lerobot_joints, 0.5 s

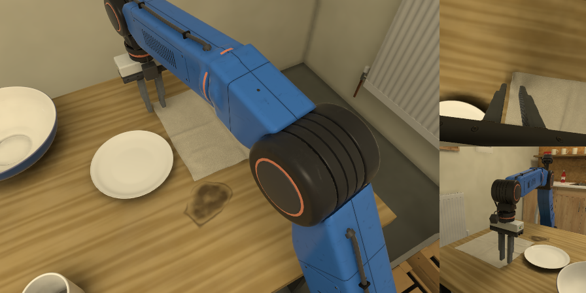R joints 81 29 68 0 83 9, 403 -872 32, 0 0 -100, -100 0 0, 28. Camera 520 -246 647, -27 -54 -80, -89 46 -2
{"j1.pos": 80.7, "j2.pos": 29.2, "j3.pos": 67.6, "j4.pos": 0.3, "j5.pos": 82.8, "j6.pos": 9.0, "grip.pos": 22}

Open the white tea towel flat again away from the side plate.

{"j1.pos": 80.6, "j2.pos": 29.4, "j3.pos": 69.8, "j4.pos": 0.1, "j5.pos": 80.5, "j6.pos": 9.2, "grip.pos": 11}
